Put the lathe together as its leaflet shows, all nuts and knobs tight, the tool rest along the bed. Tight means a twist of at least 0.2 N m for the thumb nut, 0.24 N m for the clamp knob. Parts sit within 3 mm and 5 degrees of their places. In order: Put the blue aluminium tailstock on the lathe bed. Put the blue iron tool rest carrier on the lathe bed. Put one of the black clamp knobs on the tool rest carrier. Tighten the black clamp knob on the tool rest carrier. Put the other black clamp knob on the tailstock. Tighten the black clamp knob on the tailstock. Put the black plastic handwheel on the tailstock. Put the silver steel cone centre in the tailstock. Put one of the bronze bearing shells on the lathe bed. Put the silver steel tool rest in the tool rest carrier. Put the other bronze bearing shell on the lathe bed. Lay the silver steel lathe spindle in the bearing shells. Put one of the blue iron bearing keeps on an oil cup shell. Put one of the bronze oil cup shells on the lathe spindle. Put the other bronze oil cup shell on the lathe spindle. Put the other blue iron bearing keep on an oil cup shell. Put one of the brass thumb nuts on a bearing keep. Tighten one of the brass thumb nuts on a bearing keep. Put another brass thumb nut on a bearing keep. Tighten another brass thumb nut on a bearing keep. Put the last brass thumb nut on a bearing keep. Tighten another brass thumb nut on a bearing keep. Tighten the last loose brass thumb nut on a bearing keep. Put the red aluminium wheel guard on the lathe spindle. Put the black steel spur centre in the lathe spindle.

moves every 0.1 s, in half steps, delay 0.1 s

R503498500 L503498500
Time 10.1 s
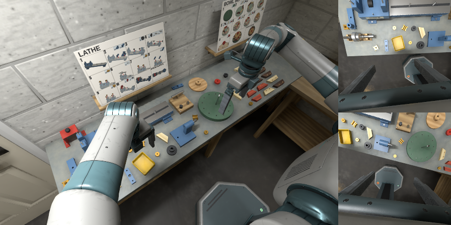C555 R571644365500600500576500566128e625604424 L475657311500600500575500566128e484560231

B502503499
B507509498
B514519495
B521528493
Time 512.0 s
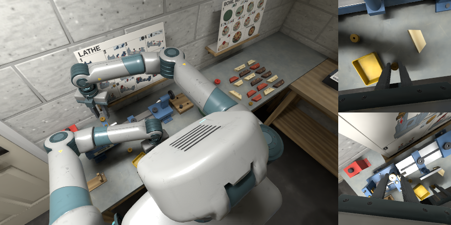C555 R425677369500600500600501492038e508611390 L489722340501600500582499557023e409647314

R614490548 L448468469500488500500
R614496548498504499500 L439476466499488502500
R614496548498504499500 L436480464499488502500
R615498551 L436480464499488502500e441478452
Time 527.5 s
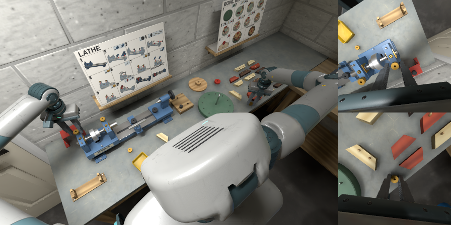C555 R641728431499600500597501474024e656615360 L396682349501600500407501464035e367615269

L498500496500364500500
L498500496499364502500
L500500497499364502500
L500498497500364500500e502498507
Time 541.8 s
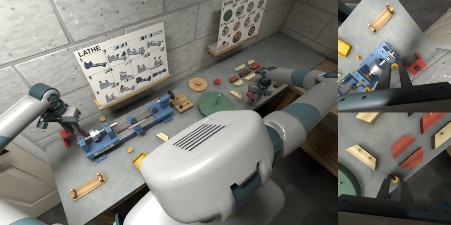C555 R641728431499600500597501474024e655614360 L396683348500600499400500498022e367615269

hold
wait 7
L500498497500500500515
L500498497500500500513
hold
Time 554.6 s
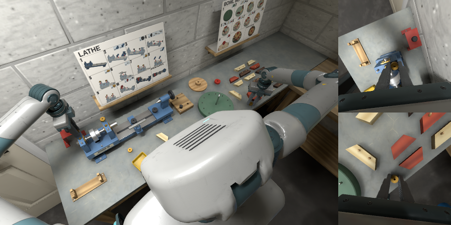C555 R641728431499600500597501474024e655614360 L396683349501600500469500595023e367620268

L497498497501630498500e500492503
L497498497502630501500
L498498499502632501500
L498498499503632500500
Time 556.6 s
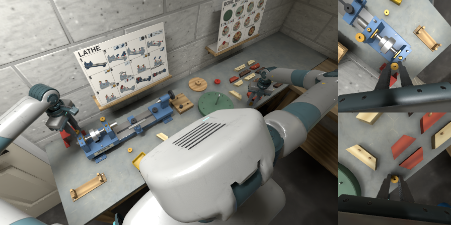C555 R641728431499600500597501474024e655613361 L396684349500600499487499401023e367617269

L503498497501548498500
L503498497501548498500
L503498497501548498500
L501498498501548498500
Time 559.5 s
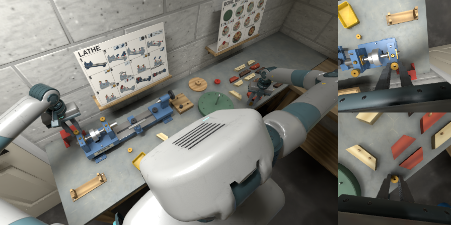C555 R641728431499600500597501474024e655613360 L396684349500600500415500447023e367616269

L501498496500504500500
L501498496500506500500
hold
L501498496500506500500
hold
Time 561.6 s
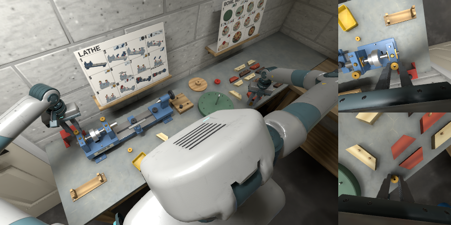C555 R641728431499600500597501474024e655613360 L396684349500600499413500451023e367616269

hold
L500498497500500500515
hold
hold
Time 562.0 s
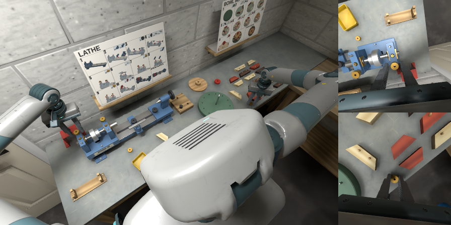C555 R641728431499600500597501474024e655613360 L396683349500600499413500450038e367616269

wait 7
L500484497502492501500
L501470496503484500500
L504454493503472500500
L510450488501462498500
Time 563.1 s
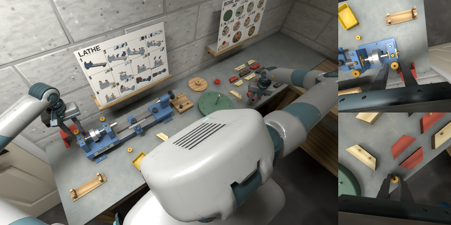C555 R641728431499600500597501474024e655613360 L396682349500600500415500447038e367615269

L516458485500456500500
L519472484500452500500
L523486483500452500500
L526494482500452500500
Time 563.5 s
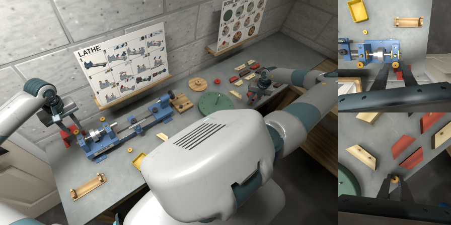C555 R641728431499600500597501474024e655613360 L398675347500600500429500429038e367612268

L527496481500452500500
L525496480500452500500e500494500
L525494480500452500500
L527494478500454500500
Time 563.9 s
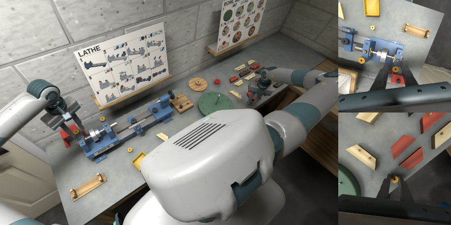C555 R641728431499600500597501474024e655613360 L402674345499600500452500412038e367612267

L527496478501454498500
L525498480500452497504
L527500481500452497500
L527500481498452499500
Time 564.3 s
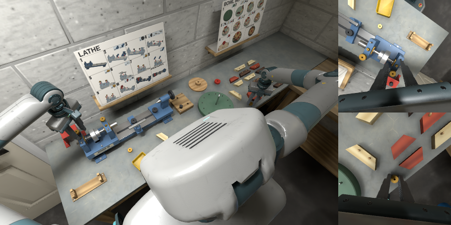C555 R641728431499600500597501474024e655613361 L406674342500600501477501403039e366611266

L528500482500452500500
L528498482500452500500
L527498484500452500500
L530498484500454500500e504494511
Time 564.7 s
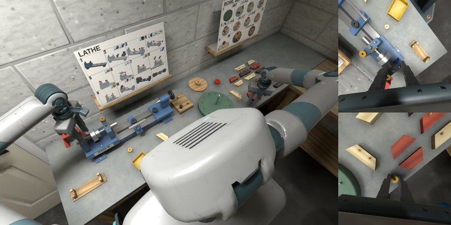C555 R641728431499600500597501474024e655613361 L411674340500600501504501400042e366612267

L534500485500454500503
L539502486500454500500
L540502487498452499494
L542502488498452499500
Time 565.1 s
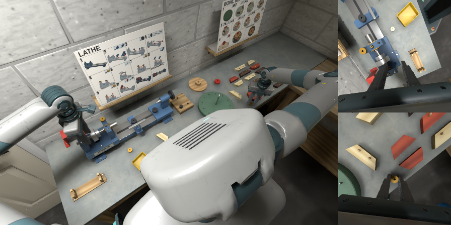C555 R641728431499600500597501474024e655613361 L416674337499600500531501405045e367611268

L543504490501452498500
L542506491501454498500
L532504493501468498500
hold
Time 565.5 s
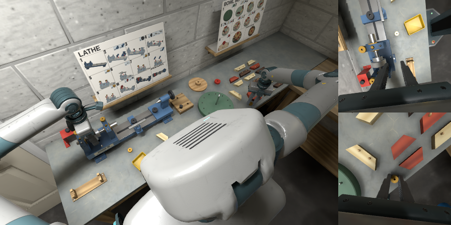C555 R641728431499600500597501474024e655613361 L423675336500600501556501417039e368612271

L505500497500494500500
hold
hold
hold
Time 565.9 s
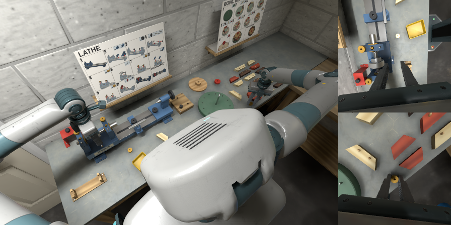C555 R641728431499600500597501474024e655613361 L426675336500600500562500421039e369612272

L514502496500486500500
L528504495500470500500
L539506497500458500500
L542506497500454500500e514500533
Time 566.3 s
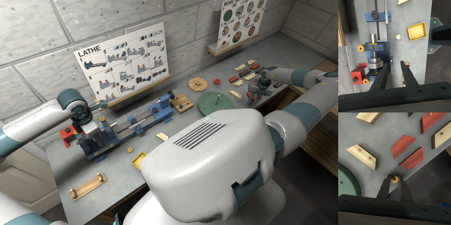C555 R641728431499600500597501474024e655613361 L428676336500600500569500428039e369613274

Re497504503 L544506495500452500500
L544508495500452500500
L544506495501452498500
L544508495501452498500
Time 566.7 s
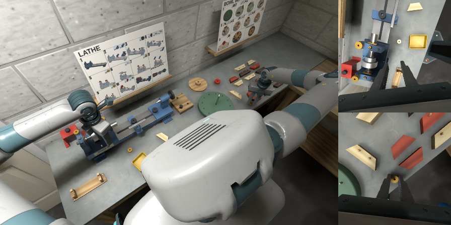C555 R641728431499600500597501474024e655614360 L435677336499600500586501449039e372612279

L541508495501452498500
L539510497500452500500
L537516500498452499500
L534522503498452499500
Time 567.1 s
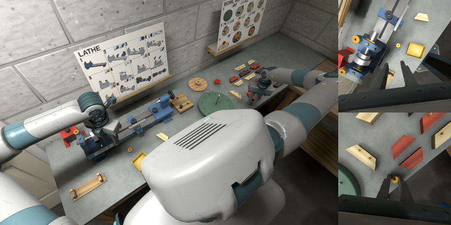C555 R641728431499600500597501474024e655613360 L442679336499600500597501475039e374613283

L533530507501452498500
L532536509501454498500
L531546510501454498500
L526552512500452500500
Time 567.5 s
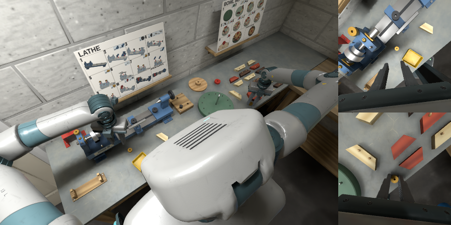C555 R641728431499600500597501474024e655613360 L448684337500600500600500502039e377617288

L522556514500452500500
L521558515500452500500
L517560517500454500500
L513564516501456498500
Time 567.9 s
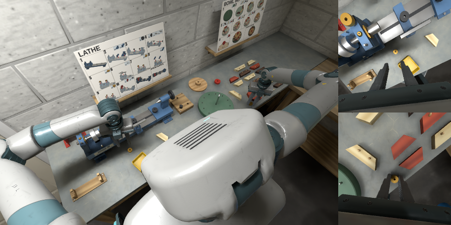C555 R641728431499600500597501474024e655613360 L452694340500600499596500529039e381624293

L507580516503468500500
L501596517
L497604513e516560500
L492598512
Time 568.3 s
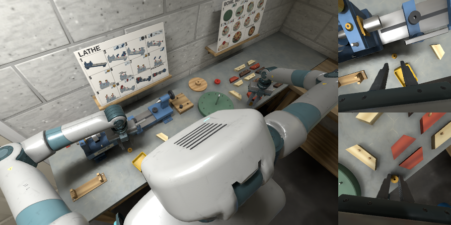C555 R641728431499600500597501474024e655613360 L453707344500600500589500545039e383633294

L492578506
L496556502
L498530499
hold
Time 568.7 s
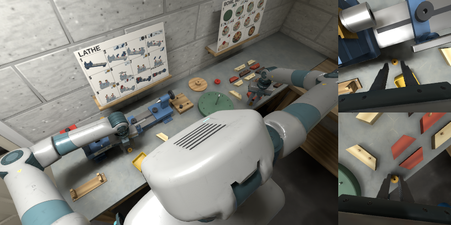C555 R641728431499600500597501474024e655614360 L452720345500600500589500545039e385641293

hold
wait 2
L498502499
L498506499
L499510502
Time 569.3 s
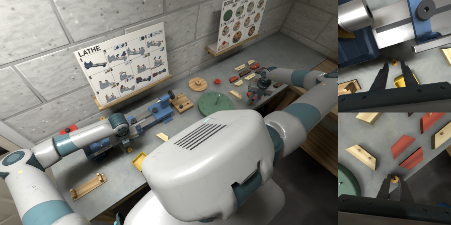C555 R641728431499600500597501474023e655614360 L452721345500600501589500545039e385642293

L499510502498498499500
L499512502498498499503
L500512500
L500514500500500500495
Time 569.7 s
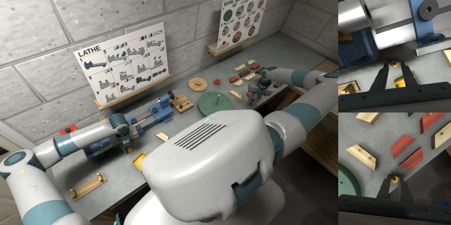C555 R641728431499600500597501474023e655614360 L452723346500600500589500545041e386643293

L500514500500500500493
L498514499
L500514497
L500512497
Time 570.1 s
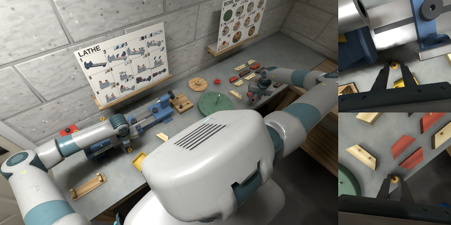C555 R641728431499600500597501474023e655614360 L452726346500600499589500546035e386645293

L500508497
L500504497
L500502497
hold
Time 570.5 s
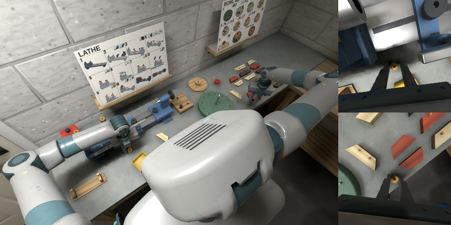C555 R641728431499600500597501474023e655614360 L452727346501600499589500546035e387646293

hold
hold
L501498496502500501495
L501498496502500501465
hold
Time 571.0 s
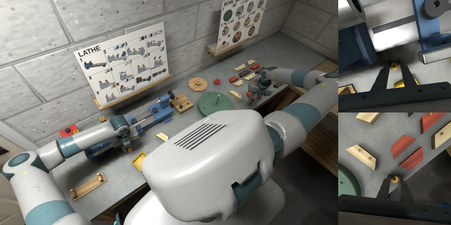C555 R641728431499600500597501474023e655614360 L452728346500600500589500546033e387646293

hold
hold
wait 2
L500478497
L501454496
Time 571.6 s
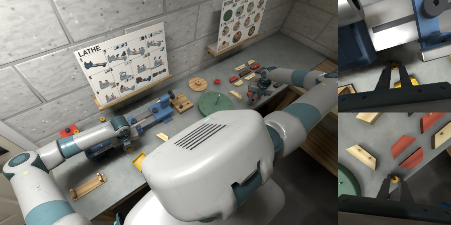C555 R641728431499600500597501474023e655614360 L452728346500600500589500546022e387646293

L499418492500498500500e488450508
L498394487498496499500
L490378481498484499500
L482376474498470499500
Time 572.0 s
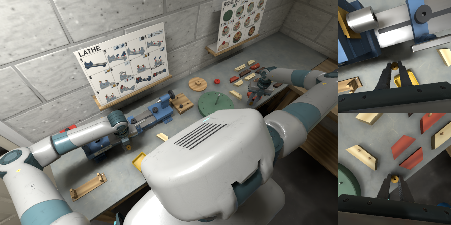C555 R641728431499600500597501474023e655614360 L452715345500600500588500547022e385640293

L476376469500458500500
L475378468500454500500
L469384468497452500500e471430478
L462394470497452500500
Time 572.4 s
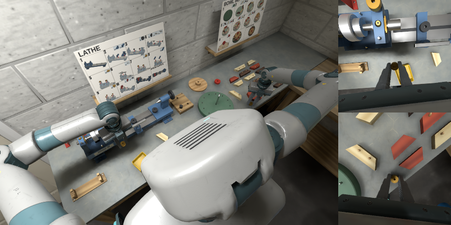C555 R641728431499600500597501474023e655614360 L448695340500600501576499565022e380629290

L456418478497452500500
L453440484500452500500
L450460491500450500500
L447468494500450500500
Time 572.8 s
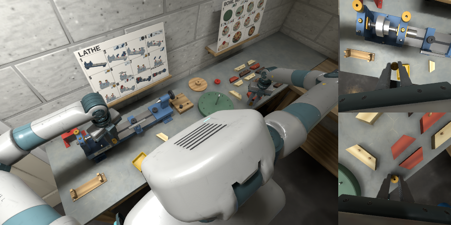C555 R641728431499600500597501474023e655614360 L441682337500600500555500584022e375620285

L443474493500450500500
L440476493500452500500
L438476492500452500500
L439476495500452500500
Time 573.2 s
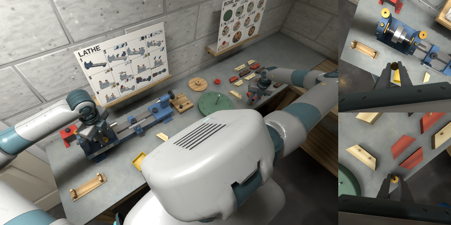C555 R641728431499600500597501474023e655614360 L432677337501600500529500596022e371617278

L439476495499450502500
L439478495499450502500
L439478495502450501500
L439478495502452501500
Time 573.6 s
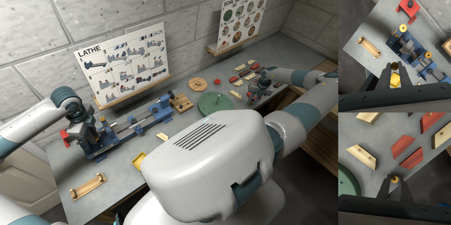C555 R641728431499600500597501474023e655614360 L422674336501600499501501600022e368615272

L439480495502452501500
L441486495500452500500
L444496497500450500500e491492474
L450504500500452500500
